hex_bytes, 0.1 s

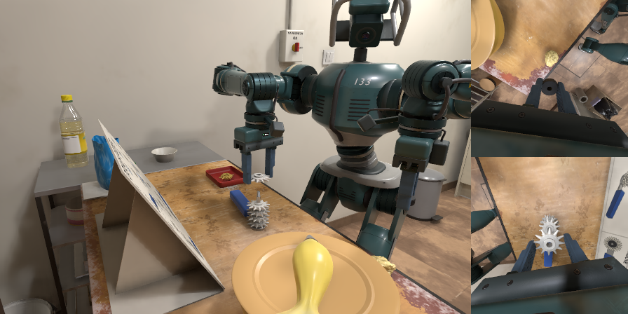R 54 274 678, 0 100 0, -83 0 -56, 56. L 308 247 496, 0 100 0, 61 0 79, 28. Base. Camera 414, 0 32 95, 100 0 0

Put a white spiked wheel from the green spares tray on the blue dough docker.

802803832800800800898800800800800800800FFF800800800
